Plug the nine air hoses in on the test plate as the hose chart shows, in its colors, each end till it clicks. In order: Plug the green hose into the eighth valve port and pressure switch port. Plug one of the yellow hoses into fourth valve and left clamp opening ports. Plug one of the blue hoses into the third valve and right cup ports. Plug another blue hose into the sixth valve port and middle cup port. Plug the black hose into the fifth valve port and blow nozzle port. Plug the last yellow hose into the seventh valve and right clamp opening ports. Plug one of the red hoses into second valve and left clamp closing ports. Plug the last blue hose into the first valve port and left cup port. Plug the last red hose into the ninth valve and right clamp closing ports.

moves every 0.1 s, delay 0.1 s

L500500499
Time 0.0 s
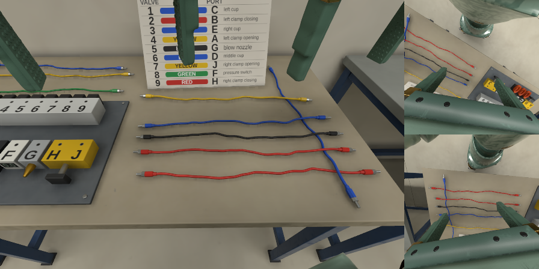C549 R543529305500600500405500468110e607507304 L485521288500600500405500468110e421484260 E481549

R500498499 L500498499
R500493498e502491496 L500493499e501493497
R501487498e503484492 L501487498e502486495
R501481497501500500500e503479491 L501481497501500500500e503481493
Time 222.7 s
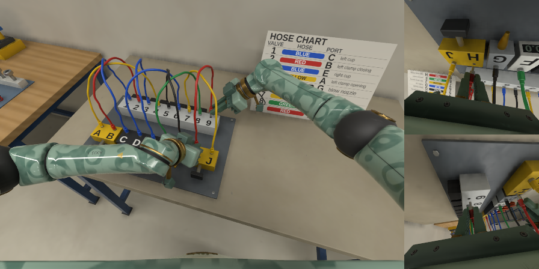C553 R511623371429570502498500400011e578570304 L498627336537570561415500552011e407579290 E500553

R501502500 L500503500
R501505500 L500505501
R501506500 L500506500
R501506500 L500506499
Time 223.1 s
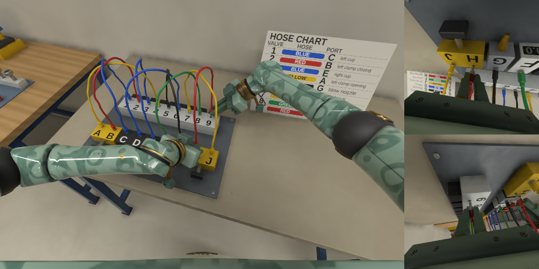C553 R511625371429570502498500400011e577571304 L498629336537570561415500552011e407579290 E500553

R500506500 L499506500
R500507499 L500507499
R501508499 L500507500
R501506499 L500506500
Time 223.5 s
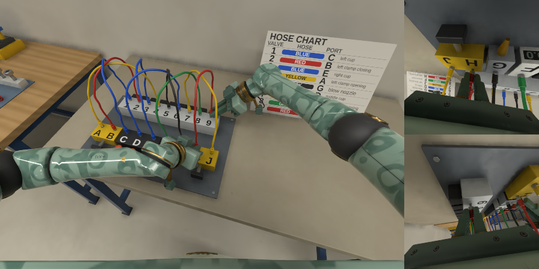C553 R511627371428570502498501400011e576572304 L498631337537569562415500552011e407581290 E500553

R501506499 L500506500
R501507499 L500507500
R501508499 L500507500
R501509499 L500507500
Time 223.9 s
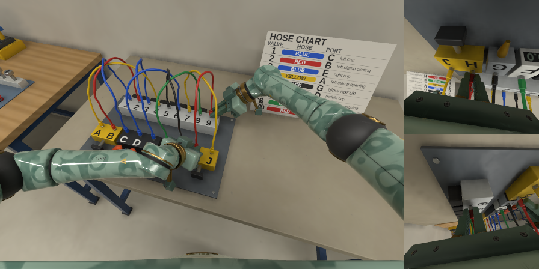C553 R511628371428569502498501400011e575572304 L498632337537569562415500552011e407581289 E500553

R501509499 L500506500
R501507499 L500507500
R501507499
R501509499 L500508500
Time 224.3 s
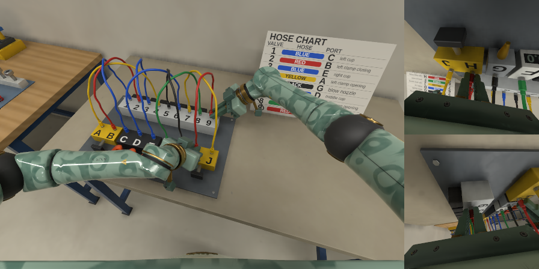C553 R511628371428569502498501400011e574572305 L498632337538569562415500552011e407581289 E500553

R501510499 L500509500
hold
hold
R501507499 L500506500
R501504499 L500503500
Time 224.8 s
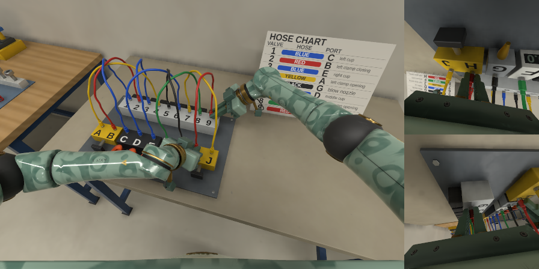C553 R511628372428569503498501400011e574573305 L498632337538568563415500552011e407582289 E500553

R501502499 L500501500
R501501499 L500500499
hold
hold
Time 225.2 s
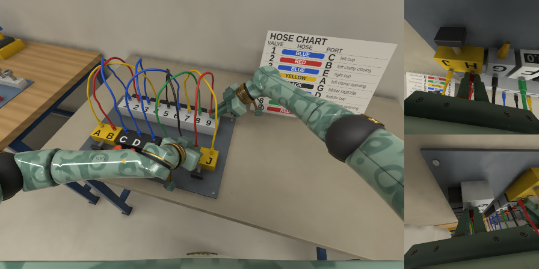C553 R511628371428570502498501400011e575572304 L498632336537570561415500552011e407581289 E500553

R501501499500500499514 L499500499500500501515
L499500499500500501514
L500499500
hold
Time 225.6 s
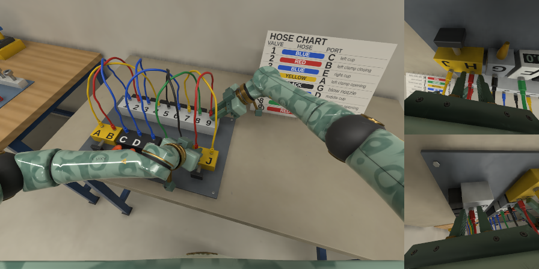C553 R511629371429570502498501400025e575572304 L497632336537570561415499552025e407581289 E500553

R505494500 L497494496
R515484499 L491486488
R524474497 L483479481
R531468495 L476477478
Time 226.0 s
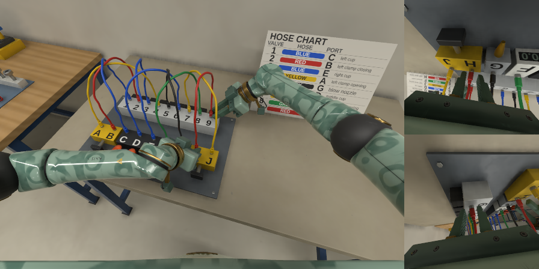C553 R517623370429571502498501400025e583571303 L493626332537570561415499552025e402579287 E500553

R533465493500501501500 L466482482499501500500e466481485
R531466490 L457493490499501501500e461476480
R532476488 L451501499499501504500
R536493487500499500500 L448504504497500506500
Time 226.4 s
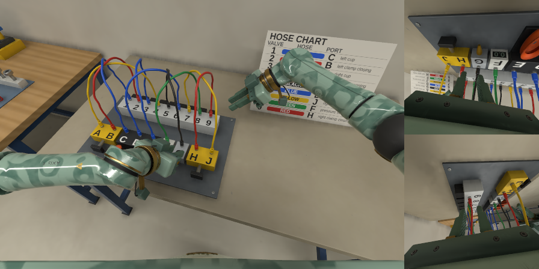C553 R532609367429570503496501400025e599566298 L476622327536572560415498553025e387570279 E500553

R534505489500498500505 L448502502496499506505
R527507493 L448498495
R519506496499499500511 L448495489500499500516
R516506496e506498496 L449495486501499498500
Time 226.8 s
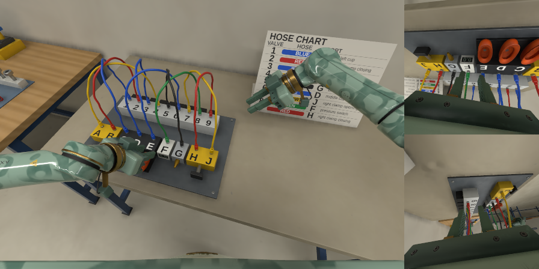C553 R543612363429570502498501400041e605567293 L456622326531575558415495553041e373559264 E500553

R515505497500500500510e507498496 L451495484501500497510
R515505498 L453495484501500497500
R513505498500500500510 L456495485502500497510
R512504499 L460496486502500497500
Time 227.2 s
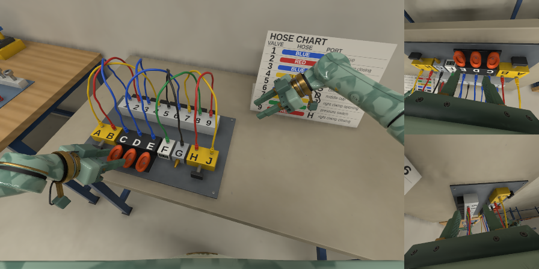C553 R549614362429570502498501400061e608567292 L435620320534573559415498552061e365545244 E500553

R510503499500500500505 L467497487501500497505
R508503499 L473498490501500498500
R506502499 L481498494501500499500
L492499497
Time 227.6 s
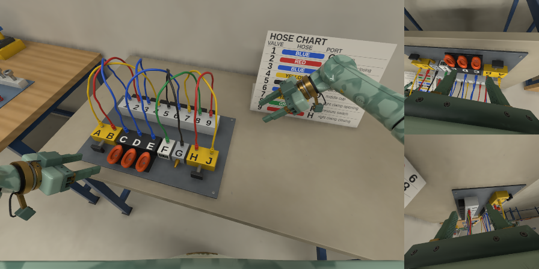C553 R554615362429570502498501400066e609567291 L420618314537570561415500552066e364538234 E500553

hold
L500500500
hold
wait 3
L501501500
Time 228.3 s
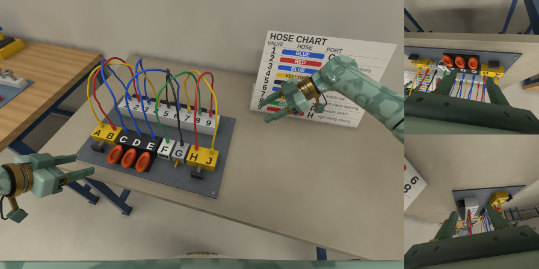C553 R554615362429570502498501400066e609567291 L420618314537570561415500552066e364537234 E500553

hold
L500500499
hold
hold
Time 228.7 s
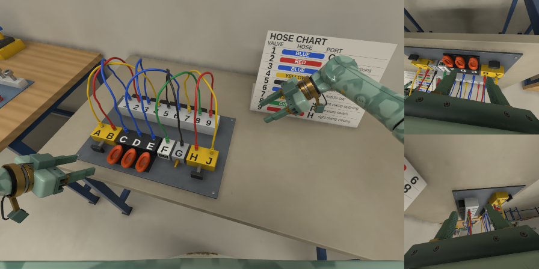C553 R554615362429570502498501400066e609567291 L420619314537570561415500552066e364538234 E500553

hold
hold
hold
hold
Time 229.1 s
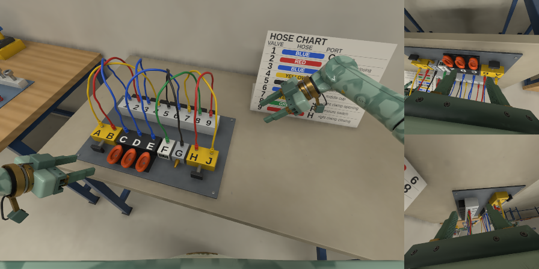C553 R554615362429570502498501400066e609567291 L420619314537570561415500552066e364538234 E500553

hold
hold
hold
hold
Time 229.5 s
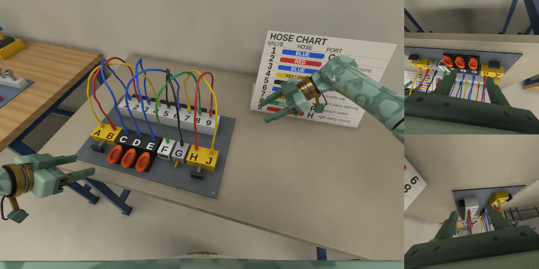C553 R554615362429570502498501400066e609567291 L420619314537570561415500552066e364538234 E500553

done
